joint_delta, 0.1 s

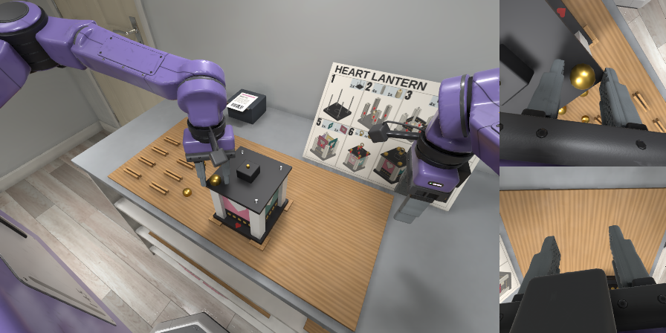R joints 115 58 60 90 73 99 -103, 543 -348 191, 0 0 -100, -98 -18 0, 56. L joints 106 22 75 105 77 95 -88, 415 12 175, -7 1 -100, -66 75 6, 41. Torso joints 781. Base. Camera 173 -265 580, 55 41 -73, 55 -83 -5

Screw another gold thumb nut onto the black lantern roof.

R500501500501500500500500 L513502507500509513493500 B500500500
